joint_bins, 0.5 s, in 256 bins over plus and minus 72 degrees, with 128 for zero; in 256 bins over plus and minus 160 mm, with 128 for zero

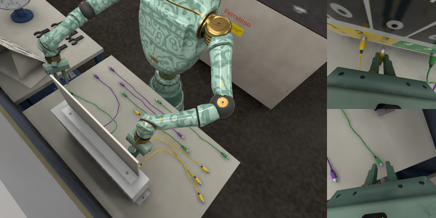R joints 49 37 -44 71 97 -86 -42, 566 -263 77, 20 39 -90, 98 -15 15, 25. L joints 74 47 -92 88 75 -66 70, 569 287 83, 42 1 -91, 1 -100 0, 12. Torso joints 423. Base. Camera 721 507 982, -41 -28 -87, -68 73 9

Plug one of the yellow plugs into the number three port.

128 128 128 127 128 128 128 57 128 122 130 116 132 130 121 1 128 128 128 128
